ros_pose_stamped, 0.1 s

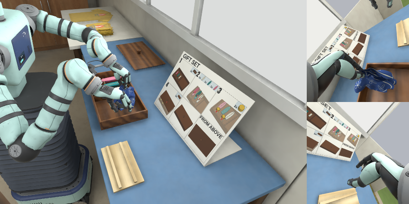R 508 -355 203, 28 -1 -96, 87 -41 26, 26, tips 12 13 105, 13 66 105, 5 37 62. L 523 -142 152, 13 -7 -99, -87 48 -14, 0, tips 10 -28 106, 15 -39 104, 6 -38 53. Base. Camera 522 -921 677, 13 78 -62, 99 -15 2
right_pose: {position: {x: 0.5082, y: -0.3550, z: 0.2026}, orientation: {x: 0.832, y: 0.535, z: 0.117, w: 0.083}}
right_gripper: {position: 0.0260}
right_thumb: {thumb_x: 0.0125, thumb_y: 0.0127, thumb_z: 0.1050}
right_index: {index_x: 0.0129, index_y: 0.0658, index_z: 0.1053}
right_middle: {middle_x: 0.0055, middle_y: 0.0366, middle_z: 0.0621}
left_pose: {position: {x: 0.5234, y: -0.1420, z: 0.1516}, orientation: {x: -0.508, y: 0.859, z: -0.061, w: 0.038}}
left_gripper: {position: 0.0000}
left_thumb: {thumb_x: 0.0103, thumb_y: -0.0277, thumb_z: 0.1060}
left_index: {index_x: 0.0150, index_y: -0.0387, index_z: 0.1040}
left_middle: {middle_x: 0.0056, middle_y: -0.0381, middle_z: 0.0527}
base: {forward: 0.0000, left: 0.0000, turn_left: 0.000}

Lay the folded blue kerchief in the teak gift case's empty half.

right_gripper: {position: 0.0259}
right_thumb: {thumb_x: 0.0126, thumb_y: 0.0127, thumb_z: 0.1050}
right_index: {index_x: 0.0125, index_y: 0.0659, index_z: 0.1053}
right_middle: {middle_x: 0.0055, middle_y: 0.0367, middle_z: 0.0621}
left_pose: {position: {x: 0.5191, y: -0.1392, z: 0.1437}, orientation: {x: -0.499, y: 0.856, z: -0.121, w: 0.069}}
left_thumb: {thumb_x: 0.0149, thumb_y: -0.0524, thumb_z: 0.0970}
left_index: {index_x: 0.0182, index_y: -0.0234, index_z: 0.0963}
left_middle: {middle_x: 0.0056, middle_y: -0.0381, middle_z: 0.0528}
base: {forward: 0.0000, left: -0.0001, turn_left: 0.000}
